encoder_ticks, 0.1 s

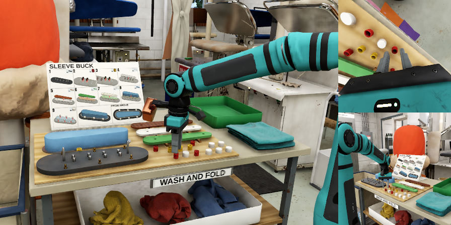R joints -1 -6 118 0 68 -18, 570 8 50, 0 0 -100, -33 95 0, 29. Base. Camera -37 863 490, 58 -76 -29, -79 -61 4
2039,1978,3390,2050,2822,1839,29,0,0,2048

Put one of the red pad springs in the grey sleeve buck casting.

2039,1979,3392,2049,2819,1841,29,0,0,2048
